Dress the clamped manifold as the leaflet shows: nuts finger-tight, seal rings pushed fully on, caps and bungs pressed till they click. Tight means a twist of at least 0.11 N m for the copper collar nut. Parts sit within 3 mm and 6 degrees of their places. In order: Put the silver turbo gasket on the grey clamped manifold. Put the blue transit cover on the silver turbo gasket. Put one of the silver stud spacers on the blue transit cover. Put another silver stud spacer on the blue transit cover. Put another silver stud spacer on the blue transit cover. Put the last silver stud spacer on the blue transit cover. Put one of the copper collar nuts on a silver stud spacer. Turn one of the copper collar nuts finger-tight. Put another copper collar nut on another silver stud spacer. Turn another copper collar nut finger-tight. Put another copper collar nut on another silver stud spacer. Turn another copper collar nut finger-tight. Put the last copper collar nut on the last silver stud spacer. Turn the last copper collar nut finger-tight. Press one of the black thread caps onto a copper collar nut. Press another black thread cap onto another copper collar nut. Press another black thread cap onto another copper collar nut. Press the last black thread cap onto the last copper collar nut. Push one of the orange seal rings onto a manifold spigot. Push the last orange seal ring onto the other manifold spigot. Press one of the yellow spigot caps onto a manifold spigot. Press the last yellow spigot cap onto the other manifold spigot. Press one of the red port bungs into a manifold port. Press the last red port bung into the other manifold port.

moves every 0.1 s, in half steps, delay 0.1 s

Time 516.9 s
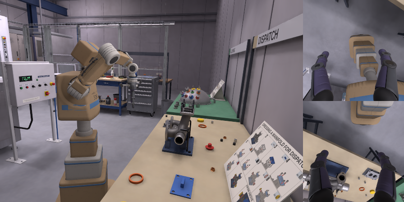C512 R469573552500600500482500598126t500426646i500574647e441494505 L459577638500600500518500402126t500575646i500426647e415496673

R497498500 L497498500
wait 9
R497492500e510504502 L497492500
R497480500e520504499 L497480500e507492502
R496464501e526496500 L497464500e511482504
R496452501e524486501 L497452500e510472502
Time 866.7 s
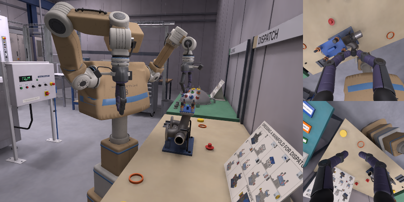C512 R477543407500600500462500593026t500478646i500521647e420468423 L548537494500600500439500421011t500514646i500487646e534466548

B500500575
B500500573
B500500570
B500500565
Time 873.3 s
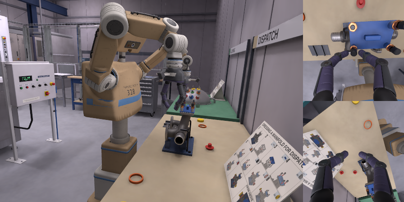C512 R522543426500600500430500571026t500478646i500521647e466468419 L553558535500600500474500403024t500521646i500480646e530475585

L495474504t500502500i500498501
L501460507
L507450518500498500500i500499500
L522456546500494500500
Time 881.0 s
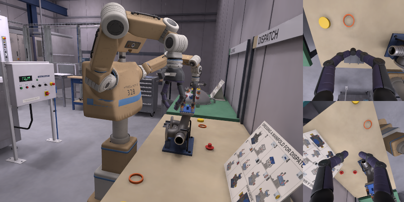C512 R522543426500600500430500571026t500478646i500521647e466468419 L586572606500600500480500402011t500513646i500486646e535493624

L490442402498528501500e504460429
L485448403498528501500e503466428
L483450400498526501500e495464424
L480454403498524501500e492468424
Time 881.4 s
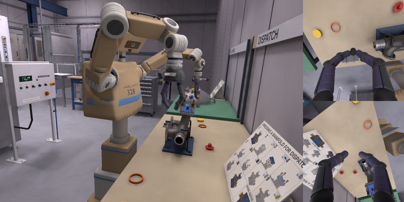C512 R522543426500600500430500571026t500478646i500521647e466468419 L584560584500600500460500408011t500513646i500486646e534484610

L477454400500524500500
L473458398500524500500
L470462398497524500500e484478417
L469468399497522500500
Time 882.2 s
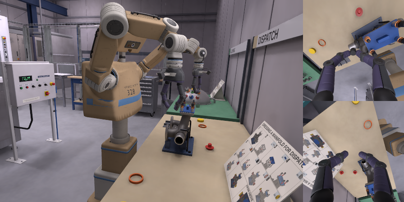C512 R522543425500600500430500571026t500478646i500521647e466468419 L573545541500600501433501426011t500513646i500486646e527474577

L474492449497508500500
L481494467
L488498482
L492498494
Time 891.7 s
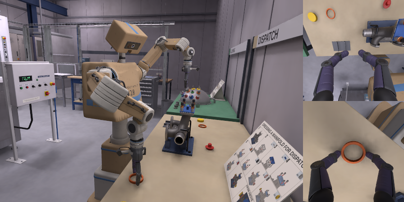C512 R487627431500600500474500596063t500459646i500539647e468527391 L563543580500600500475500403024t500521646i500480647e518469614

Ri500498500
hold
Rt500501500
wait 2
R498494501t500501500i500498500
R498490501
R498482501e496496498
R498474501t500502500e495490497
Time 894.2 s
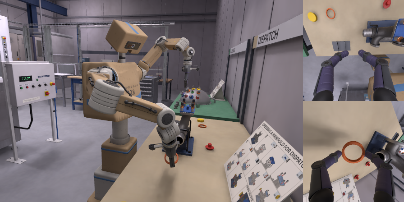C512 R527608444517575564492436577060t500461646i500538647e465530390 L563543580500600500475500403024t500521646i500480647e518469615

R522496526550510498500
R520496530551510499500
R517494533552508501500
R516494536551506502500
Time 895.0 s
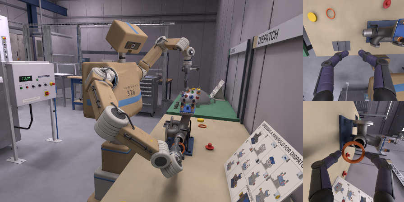C512 R536605457525515596500401516060t500461646i500538647e468554398 L563543580500600500475500403024t500521646i500480647e518469615

R499494527518502500500
R497496518513502500500
R498496510
hold
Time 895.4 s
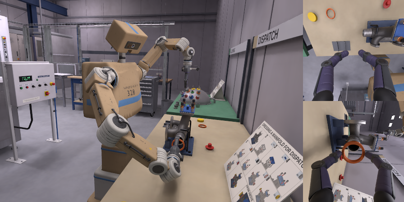C512 R537604463526501597500400501060t500461646i500538647e468561402 L563543580500600500475500403024t500521646i500480647e518469615

hold
hold
R500498510
R502498519
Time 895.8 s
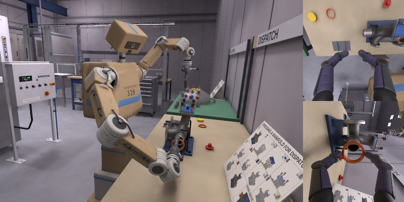C512 R537604463526500596500400500060t500461646i500538647e468562402 L563543580500600500475500403024t500521646i500480647e518469615

R504496527500502500500
R505496535
R505498532498502501500
R504498527
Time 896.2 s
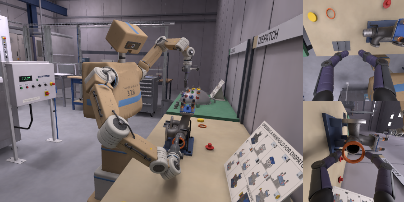C512 R538604469527500596500400500060t500461646i500538647e468563404 L563543580500600500475500403024t500521646i500480647e518469615

R502496519
R500496510
R499498506
hold
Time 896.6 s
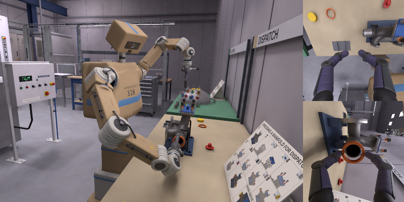C512 R539604473527501596501400500060t500461646i500538647e469564404 L563543580500600500475500403024t500521646i500480647e518469615

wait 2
R498496501
R498496504
R499496508500502500500
R499496508
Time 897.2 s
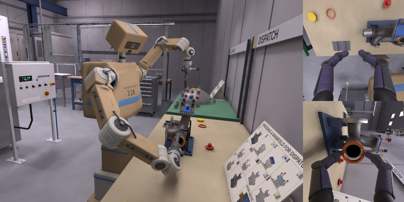C512 R539604473528501596501400501060t500461646i500538647e469564405 L563543580500600500475500403024t500521646i500480647e518469615

R499496508
R499498508
R499498508
R498498507
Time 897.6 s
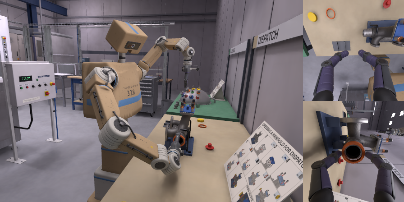C512 R539604475528501596501400500060t500461646i500538647e468565405 L563543580500600500475500403024t500521646i500480647e518469615

R499496506
hold
hold
R497498503
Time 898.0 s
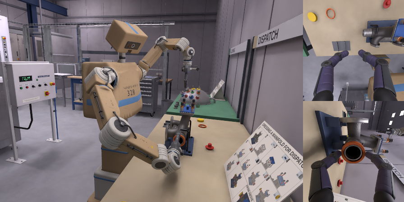C512 R540604476528501596501400500061t500460646i500538647e469565405 L563543580500600500475500403024t500521646i500480647e518469615

hold
hold
R498496504
R500496510
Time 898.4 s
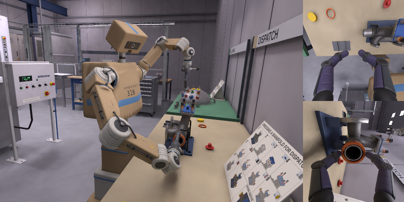C512 R540604476528501596501400500062t500460646i500539647e469565405 L563543580500600500475500403024t500521646i500480647e518469615

R503498516
R505498522
R504498527
R506496529
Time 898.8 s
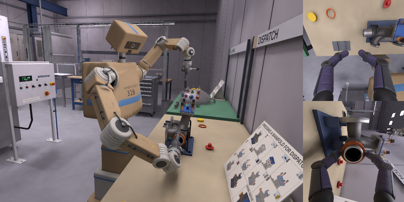C512 R541604479528501596501400500062t500460646i500539647e470566406 L563543580500600500475500403024t500521646i500480647e518469615

R504496527
R503496523
R502498519
R501498514
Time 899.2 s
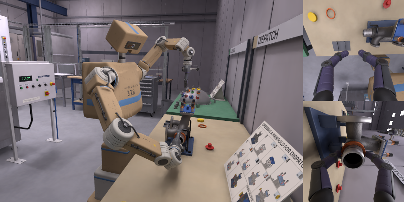C512 R542604485528501596501400500062t500460646i500539647e471567409 L563543580500600500475500403024t500521646i500480647e518469615

R500496510
R499496506
hold
hold
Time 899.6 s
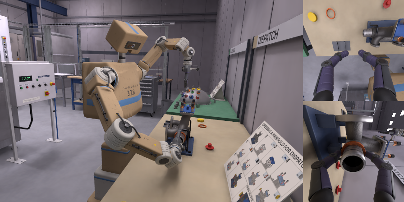C512 R543604487528501596501400500062t500460646i500539647e472568409 L563543580500600500475500403024t500521646i500480647e518469615

hold
R497496500
Rt500501500i500499500
Rt500499500i500501500
Rt500497500i500504500
Rt500495500i500505500
hold
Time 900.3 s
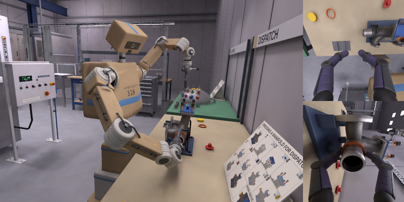C512 R543604486528501596501400500066t500458646i500541647e472567409 L563543580500600500475500403024t500521646i500480647e518469615

Rt500498500i500503500
hold
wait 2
R497496497 Lt500506500i500495500
R496496493 Lt500517500i500483500
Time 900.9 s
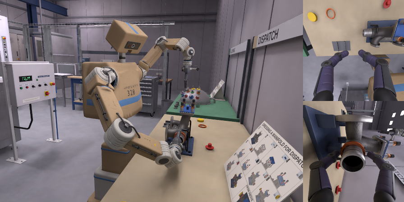C512 R543604486528501596501400500072t500455646i500544647e472567409 L563543580500600500475500403024t500521646i500480647e518469615

R492496481 Lt500525500i500475500
R488496466
R482496443497500500500
R478494420496500501500
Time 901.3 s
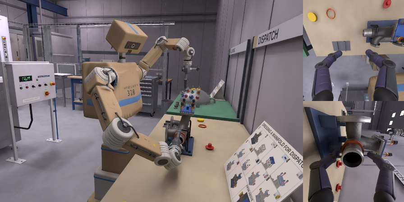C512 R541603482528501596501400501072t500455646i500544647e470566407 L563543580500600500475500403067t500543647i500459647e518469615

R484484407483500504500
R491470401468500508500
R499456408458498511500e499398449
R506446415455498514500e508390460
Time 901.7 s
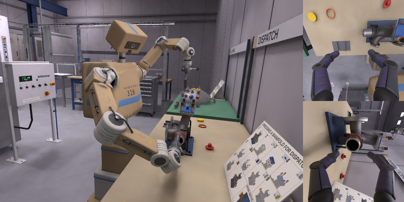C512 R538601463529514595504401514072t500455646i500544647e465556398 L563543580500600500475500403075t500546646i500454647e518469615

R510442430453498512500
R509438441453498512500
R505434449452498514500
R503430453450498515500
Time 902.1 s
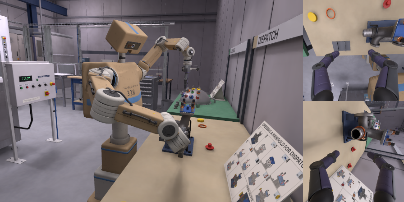C512 R540590446526547584513412546073t500455646i500544647e466534391 L563543580500600500475500403075t500546646i500454647e518469615

R500428459450498515500
R495430465452496514500
R487426469450496515500
R483422473450498515500e533400540
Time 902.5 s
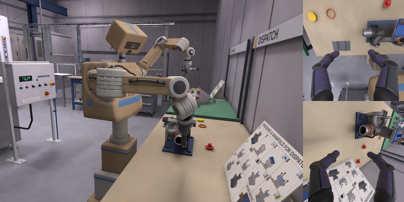C512 R540577435519576563520434573073t500455646i500544647e470516393 L563543580500600500475500403075t500546646i500454647e518469615

R477422478450498515500e525392549
R469418481450498515500e517384561
R459414485450498515500e504380571
R451416488453498515500e494388578
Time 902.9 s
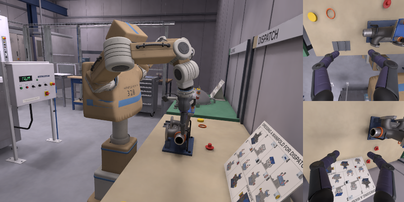C512 R535561429510594532525466591073t500455646i500544647e473494401 L563543580500600500475500403076t500546646i500454647e518469615

R448426493460498512500e486406574
R452440498471500508500e481428562
R463458499482500507500e486452545
R477476501491500505500e494472531
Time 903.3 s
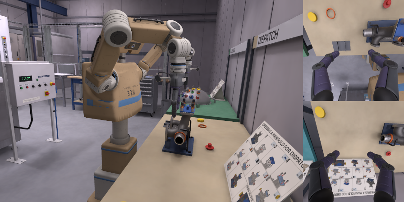C512 R525546426502600505526495596073t500455646i500544647e468474415 L563543580500600500475500403076t500546646i500454647e518469615

R487490500495500504500
hold
hold
hold
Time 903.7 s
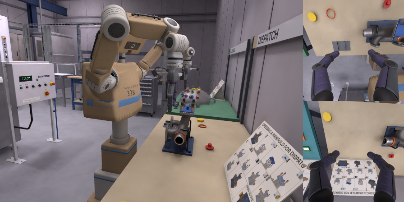C512 R522543426500600500526500597073t500455646i500544647e467470418 L563543580500600500475500403076t500546646i500454647e518469615

hold
hold
B500504499
B499514493
B498528485
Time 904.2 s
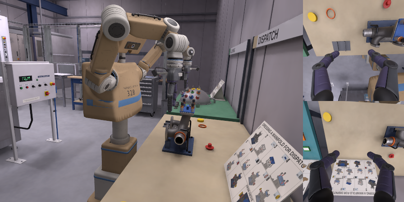C512 R522543426500600500526500597073t500455646i500544647e467470419 L563543580500600500475500403076t500546646i500454647e518469615

R499494511 B497541479
B497549475
B497554471
B497551473
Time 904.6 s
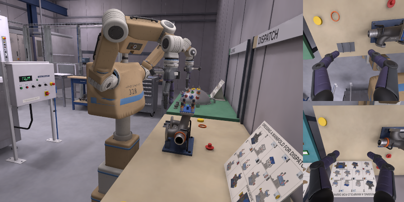C512 R519543439500600500532500595073t500455646i500544647e464470435 L569543590500600500469500405076t500546646i500454647e527469628

B496547475
B497537480
R495498497 B498523488
B499509496
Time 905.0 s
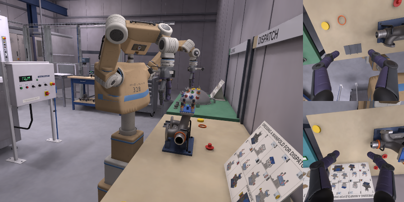C512 R517543454499600500539500592073t500455646i500544647e461470453 L578543601500600499462499407076t500546646i500454647e538469640

hold
hold
hold
hold
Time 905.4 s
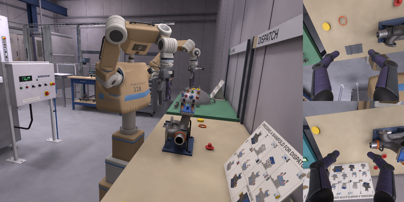C512 R516543454500600500539500592073t500455646i500544647e460470455 L579543601500600500461500408076t500546646i500454647e539469642

hold
hold
hold
L500502500
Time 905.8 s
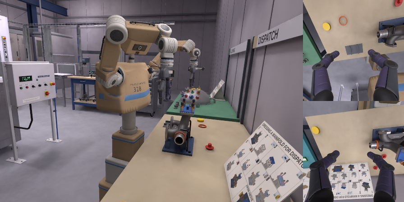C512 R516543455500600500539500592073t500455646i500544647e461470455 L579543602500600500461500408076t500546646i500454647e539469642

L501510502
L505526503
L509542505
L512560505
